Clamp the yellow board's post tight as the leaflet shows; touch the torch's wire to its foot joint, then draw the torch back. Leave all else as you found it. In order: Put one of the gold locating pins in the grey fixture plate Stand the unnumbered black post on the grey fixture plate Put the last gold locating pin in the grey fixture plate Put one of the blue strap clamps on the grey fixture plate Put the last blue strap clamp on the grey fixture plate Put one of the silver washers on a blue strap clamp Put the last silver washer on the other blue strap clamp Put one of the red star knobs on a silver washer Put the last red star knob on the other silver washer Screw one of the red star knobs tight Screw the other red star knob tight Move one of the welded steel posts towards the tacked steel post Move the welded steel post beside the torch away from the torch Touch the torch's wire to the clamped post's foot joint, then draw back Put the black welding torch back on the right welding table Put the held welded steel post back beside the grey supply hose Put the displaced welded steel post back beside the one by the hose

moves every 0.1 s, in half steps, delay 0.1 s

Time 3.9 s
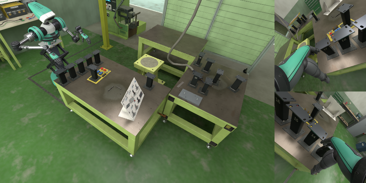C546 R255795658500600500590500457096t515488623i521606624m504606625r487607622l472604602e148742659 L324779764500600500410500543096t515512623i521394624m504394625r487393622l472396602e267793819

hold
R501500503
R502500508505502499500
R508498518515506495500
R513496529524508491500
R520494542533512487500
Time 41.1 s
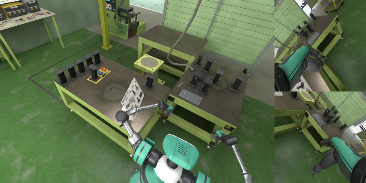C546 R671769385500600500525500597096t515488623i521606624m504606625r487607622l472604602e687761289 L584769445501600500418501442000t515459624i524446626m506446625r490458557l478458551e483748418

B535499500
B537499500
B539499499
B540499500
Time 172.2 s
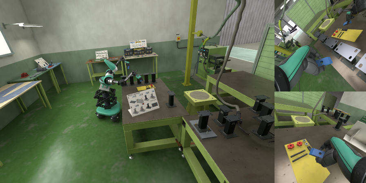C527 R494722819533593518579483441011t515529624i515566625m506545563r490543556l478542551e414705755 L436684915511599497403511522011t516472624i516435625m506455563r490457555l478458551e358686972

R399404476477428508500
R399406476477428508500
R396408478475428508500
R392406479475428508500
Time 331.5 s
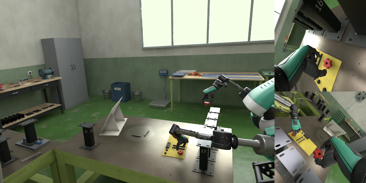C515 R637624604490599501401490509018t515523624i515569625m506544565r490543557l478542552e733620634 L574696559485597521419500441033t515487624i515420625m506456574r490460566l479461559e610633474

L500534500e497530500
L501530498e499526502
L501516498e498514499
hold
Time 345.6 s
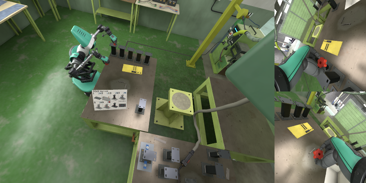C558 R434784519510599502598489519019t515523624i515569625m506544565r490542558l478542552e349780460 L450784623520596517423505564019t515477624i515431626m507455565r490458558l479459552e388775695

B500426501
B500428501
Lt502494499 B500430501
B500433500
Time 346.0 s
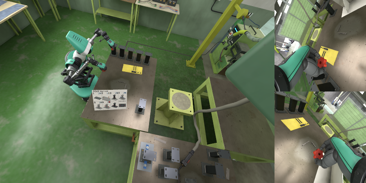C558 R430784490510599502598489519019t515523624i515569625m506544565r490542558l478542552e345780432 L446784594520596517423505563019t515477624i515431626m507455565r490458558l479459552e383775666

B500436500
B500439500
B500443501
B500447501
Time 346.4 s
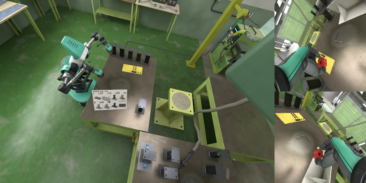C558 R426784468510599502598489519019t515523624i515569625m506544565r490542558l478542552e342780413 L442784571520596517423505563019t516478624i515431626m507455565r490458558l479459552e380775647

Lt499494499 B500451500
B500455500
B500460500
B500465501
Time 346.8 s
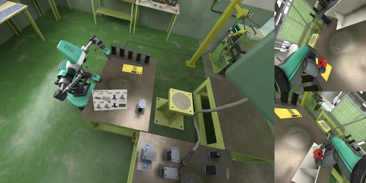C558 R423784448510599502598489519019t515523624i515569625m506544565r490542558l478542552e339780393 L439784552520596517423505563019t515477624i515431626m507455565r490458558l479459552e377775627

B500470500
B500474500
B500480500
B500485501
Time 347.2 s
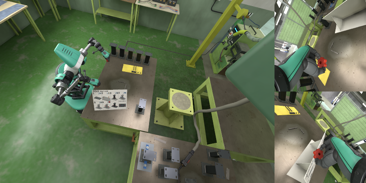C558 R421784435510599502598489519019t515523624i515569625m506544565r490542558l478542552e337780378 L437784538520596517423505563019t515477624i515431626m507455565r490458558l479459552e375775613

B500491500
hold
B500497500
B500493500
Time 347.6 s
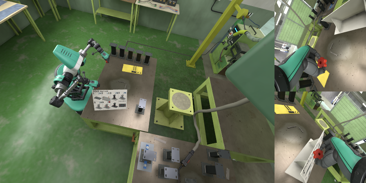C558 R421784431510599502598489519019t515523624i515569625m506544565r490542558l478542552e337780376 L437784535520596517423505563019t515477624i515431626m507455565r490458558l479459552e375775611

B500488500
B500483500
B500477500
B500472500
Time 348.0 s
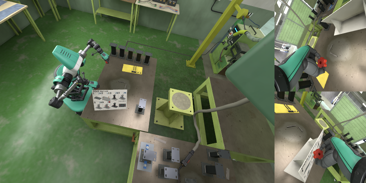C558 R420784428510599502598490519019t515523624i515569625m506544565r490542558l478542552e336780372 L436784531520596517423505563019t515477624i515431626m507455565r490458558l479459552e374775606

B500467500
B500462500
B500457500
B500453500
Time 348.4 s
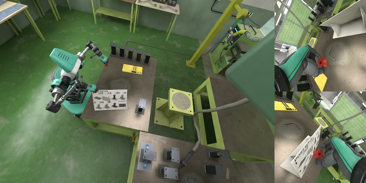C558 R418784413510599502598490519019t515523624i515569625m506544565r490542558l478542552e333780355 L434784516520596517423505563019t515477624i515431626m507455565r490458558l479459552e371775589

B500449500
B500445500
B500442500
B500438500
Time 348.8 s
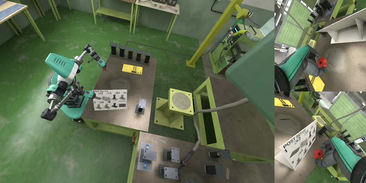C558 R415784392510599502598490519019t515523624i515569625m506544565r490542558l478542552e330780333 L431784496520596517423505563019t515477624i515431626m507455565r490458558l479459552e368775568

B500435500
B500431500
B500429500
B500427500
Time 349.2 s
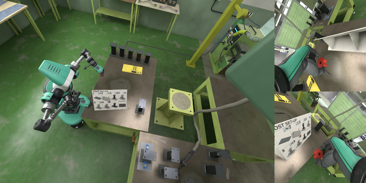C558 R411784366510599502598490519019t515523624i515569625m506544565r490542558l478542552e326780307 L427784470520596517423505563019t515477624i515431626m507455565r490458558l479459552e364775541

B500426500
B500425500
B500424500
B500423500
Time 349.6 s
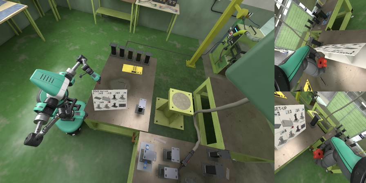C558 R407784340510599502598489519019t515523624i515569625m506544565r490542558l478542552e323780285 L423784444520596517423505563019t515477624i515431626m507455565r490458558l479459552e361775519

B500422500
B500422500
B500423500
B500424500
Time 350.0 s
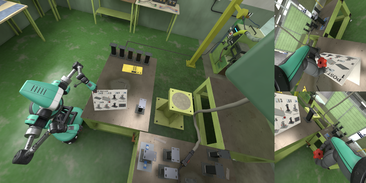C558 R403784309510599502598489519019t515523624i515569625m506544565r490542558l478542552e318780254 L418784413520596517423505563019t515477624i515431626m507455565r490458558l479459552e356775488

B500425499
B500427500
B500429500
B500431500
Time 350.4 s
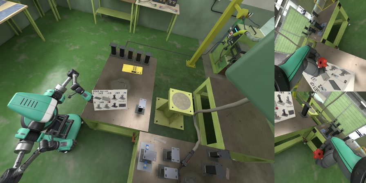C558 R398784279510599502598489519019t515523624i515569625m506544565r490542558l478542552e314780224 L414784383520596517423505563019t515477624i515431626m507455565r490458558l479459552e352775458

B500433500
B500437500
B500440500
Lt502494499 B500444499
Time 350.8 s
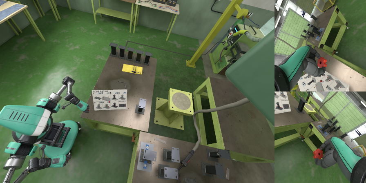C558 R394784253510599502598489519019t515523624i515569625m506544565r490542558l478542552e310780197 L410784356520596517423505563019t515477624i515431626m507455565r490458558l479459552e348775432

B500447500
B500452500
B500456500
Lt499494499 B500461500
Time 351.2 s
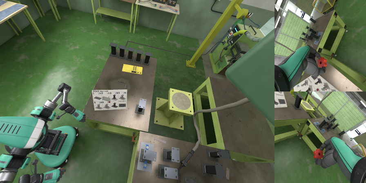C558 R390784229510599502598489519019t515523624i515569625m506544565r490542558l478542552e306780172 L406784333520596517423505563019t516478624i515431626m507455565r490458558l479459552e344775406

B500465500
B500470500
B500475500
B500481500
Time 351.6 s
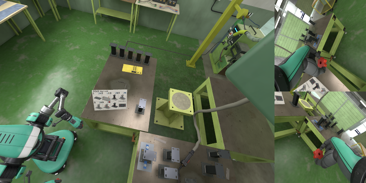C558 R389784217510599502598489519019t515523624i515569625m506544565r490542558l478542552e304780162 L404784321520596517423505563019t515477624i515431626m507455565r490458558l479459552e342775396

B500486500
B500491500
hold
hold
